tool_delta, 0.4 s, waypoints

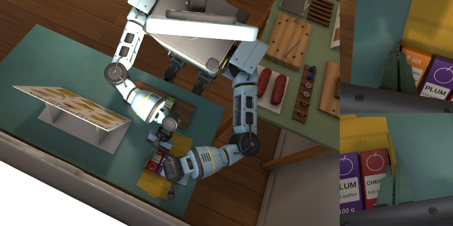R 1 1014 191, -41 73 -55, -89 -20 40, 1. L 123 1018 85, 19 98 -10, -90 21 39, 1. Base. Camera 1069, 8 93 37, 100 -9 0

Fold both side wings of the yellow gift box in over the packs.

R501496499501500501499 L500504499499500499499 B499499500
